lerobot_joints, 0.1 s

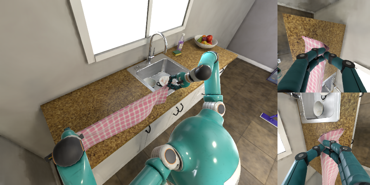R joints 160 61 -60 123 111 -108 -80, 358 -75 1174, 61 1 -79, -79 0 -61, 0, tips 0 -6 146, 12 4 146, -12 3 147. L joints 139 127 -60 100 -74 101 10, 394 521 1175, 61 -1 -79, 79 -1 61, 0, tips 0 9 144, 12 -3 146, -12 -2 146. Torso joints 355. Camera 61 463 1722, 49 -45 -74, -64 -77 5
{"right_j1.pos": 160.5, "right_j2.pos": 60.9, "right_j3.pos": -59.7, "right_j4.pos": 122.6, "right_j5.pos": 111.0, "right_j6.pos": -108.4, "right_j7.pos": -79.9, "right_grip.pos": 0, "right_thumb_x.pos": 0.0, "right_thumb_y.pos": -5.9, "right_thumb_z.pos": 145.7, "right_index_x.pos": 11.5, "right_index_y.pos": 4.3, "right_index_z.pos": 146.3, "right_middle_x.pos": -11.5, "right_middle_y.pos": 3.5, "right_middle_z.pos": 146.9, "left_j1.pos": 139.0, "left_j2.pos": 126.6, "left_j3.pos": -60.3, "left_j4.pos": 99.8, "left_j5.pos": -74.3, "left_j6.pos": 101.3, "left_j7.pos": 9.7, "left_grip.pos": 0, "left_thumb_x.pos": 0.0, "left_thumb_y.pos": 8.6, "left_thumb_z.pos": 144.4, "left_index_x.pos": 11.5, "left_index_y.pos": -3.4, "left_index_z.pos": 145.7, "left_middle_x.pos": -11.5, "left_middle_y.pos": -2.2, "left_middle_z.pos": 146.2, "t1.pos": 355.4}

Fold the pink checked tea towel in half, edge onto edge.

{"right_j1.pos": 159.9, "right_j2.pos": 61.2, "right_j3.pos": -59.9, "right_j4.pos": 122.5, "right_j5.pos": 110.5, "right_j6.pos": -108.2, "right_j7.pos": -80.4, "right_grip.pos": 0, "right_thumb_x.pos": 0.0, "right_thumb_y.pos": 23.5, "right_thumb_z.pos": 126.7, "right_index_x.pos": 11.5, "right_index_y.pos": -18.1, "right_index_z.pos": 134.1, "right_middle_x.pos": -11.5, "right_middle_y.pos": -20.8, "right_middle_z.pos": 133.4, "left_j1.pos": 141.5, "left_j2.pos": 130.3, "left_j3.pos": -59.8, "left_j4.pos": 102.4, "left_j5.pos": -72.8, "left_j6.pos": 104.0, "left_j7.pos": 9.3, "left_grip.pos": 0, "left_thumb_x.pos": 0.0, "left_thumb_y.pos": -18.7, "left_thumb_z.pos": 127.7, "left_index_x.pos": 11.5, "left_index_y.pos": 17.1, "left_index_z.pos": 133.8, "left_middle_x.pos": -11.5, "left_middle_y.pos": 19.8, "left_middle_z.pos": 133.2, "t1.pos": 355.8}
